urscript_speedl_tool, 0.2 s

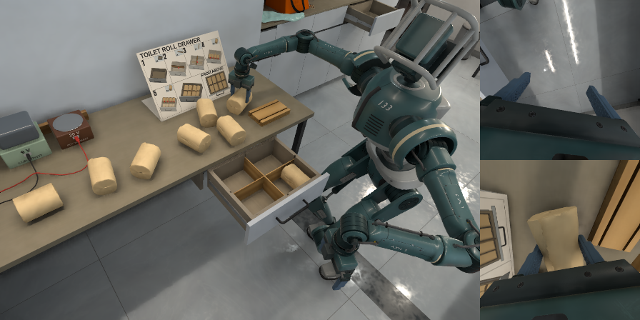R 60 866 1232, 0 100 0, 89 0 -45, 66. L 322 852 403, 0 100 0, 13 0 -99, 110. Base. Camera 1727, 5 72 69, 100 -7 0

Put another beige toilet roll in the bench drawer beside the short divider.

speedl(in_tool([0.000, 0.010, -0.064, 0.00, 0.00, 0.00]), a=5) # right
rq_move(105) # right
speedl(in_tool([0.000, 0.000, 0.000, 0.00, 0.00, 0.00]), a=5) # left
rq_move(0) # left
set_base([0.000, 0.000, 0.00])
